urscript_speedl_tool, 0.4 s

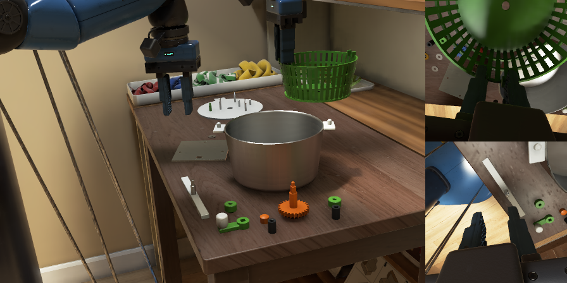R -87 266 886, 0 100 0, 99 0 -14, 30. L 141 219 1057, -1 100 0, 20 0 -98, 24. Base. Camera 447, -3 36 93, 100 8 0

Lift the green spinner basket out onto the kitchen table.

speedl(in_tool([0.000, 0.001, -0.002, 0.00, 0.00, 0.00]), a=5) # right
rq_move(173) # right
speedl(in_tool([0.042, -0.042, 0.221, -0.01, 0.01, -0.09]), a=5) # left
rq_move(254) # left
set_base([0.000, 0.000, 0.000])
